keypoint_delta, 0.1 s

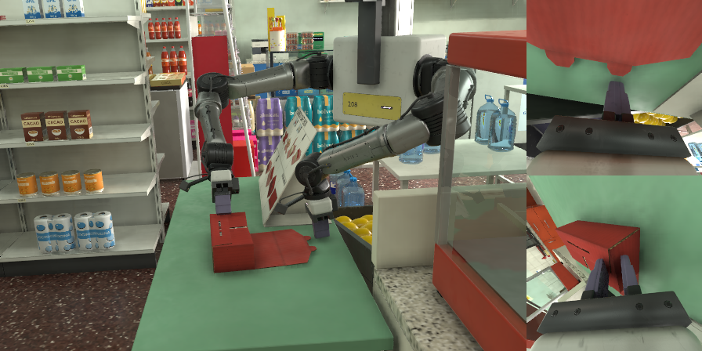R -123 483 1250, 9 72 -69, -11 69 71, 23. L 132 533 1213, 12 99 2, -13 0 99, 0. Base. Camera 1412, -1 29 96, 100 4 0

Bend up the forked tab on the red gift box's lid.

R502508499501507506502500501 L477505497535492509536492500 B500500500
